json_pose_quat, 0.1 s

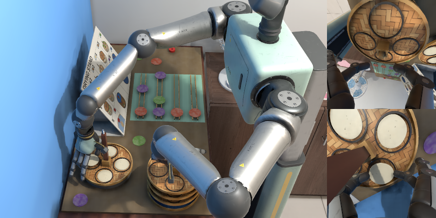R 639 -32 57, -3 3 -100, 65 76 0, 51, tips 0 -35 133, 23 83 143, 0 34 135, -23 92 138. L 346 104 186, -26 -45 -86, 95 -26 -15, 49, tips 0 35 130, 23 -103 129, 0 -32 132, -23 -103 129. Camera 559 983 1332, -13 -69 -71, -99 16 2
{"right": {"position": [0.639, -0.032, 0.057], "rotation": [0.019, -0.346, -0.938, -0.008], "gripper": 0.051, "thumb": [0.000, -0.035, 0.133], "index": [0.023, 0.083, 0.143], "middle": [0.000, 0.034, 0.135], "ring": [-0.023, 0.092, 0.138]}, "left": {"position": [0.346, 0.104, 0.186], "rotation": [0.097, 0.754, 0.600, -0.250], "gripper": 0.049, "thumb": [0.000, 0.035, 0.130], "index": [0.023, -0.103, 0.129], "middle": [0.000, -0.032, 0.132], "ring": [-0.023, -0.103, 0.129]}}

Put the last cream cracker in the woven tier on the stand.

{"right": {"position": [0.638, -0.034, 0.058], "gripper": 0.036, "thumb": [0.000, -0.032, 0.132], "index": [0.023, 0.082, 0.143], "middle": [0.000, 0.029, 0.134], "ring": [-0.023, 0.091, 0.139]}, "left": {"gripper": 0.050, "middle": [0.000, -0.033, 0.132]}}
